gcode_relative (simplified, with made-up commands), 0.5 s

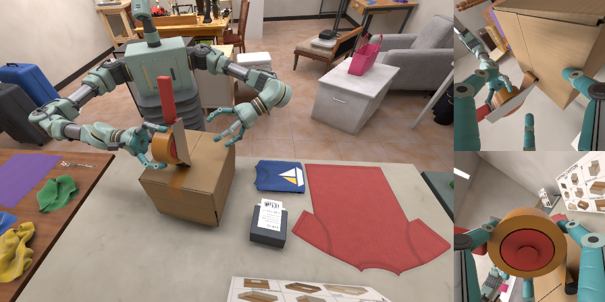R 641 4 1159, 50 86 0, 3 -2 -100, 99, tips 0 -60 146, 50 26 146, -50 26 146. L 568 168 1102, 3 -89 -45, -1 45 -89, 112, tips 0 65 146, 55 -32 146, -54 -31 147. Base. Camera 1108 90 1561, -69 13 -71, 25 96 -7

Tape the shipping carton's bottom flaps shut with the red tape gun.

T1 G91 G1 X-20.7 Y12.3 Z1.7 A-1.4 B-2.3 C0.3 S84.6
T2 G91 G1 X0.0 Y0.0 Z0.0 A0.0 B0.0 C0.0 S123.9
T2 M100 (thumb) 0.0 -2.0 1.5
